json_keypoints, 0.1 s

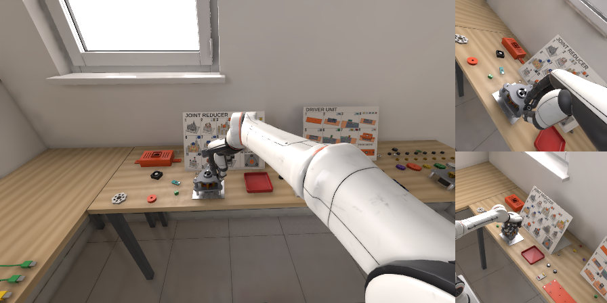R 555 161 128, 2 1 -100, 91 40 2, 15, tips 21 47 177, 33 83 178, 8 84 178, -14 60 80, -31 60 72. Base. Camera 29 153 586, 83 -4 -56, -5 -100 0
{"arm": {"points": [552.6, 160.6, 248.2, 538.6, 154.2, 127.9, 570.6, 168.4, 128.5], "thumb": [21.5, 47.1, 176.6], "index": [33.3, 83.2, 177.9], "middle": [8.2, 83.7, 177.6], "ring": [-14.2, 60.2, 79.8], "little": [-31.2, 59.6, 72.4]}, "base": [0.0, 0.0, 0.000]}

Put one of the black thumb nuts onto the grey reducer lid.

{"arm": {"points": [552.1, 162.7, 247.5, 544.5, 160.4, 127.4, 563.9, 165.4, 127.7], "thumb": [22.6, 63.5, 171.8], "index": [31.8, 75.1, 175.5], "middle": [8.5, 76.9, 174.7], "ring": [-14.3, 60.5, 79.7], "little": [-30.7, 59.5, 72.3]}, "base": [0.2, 0.0, 0.000]}
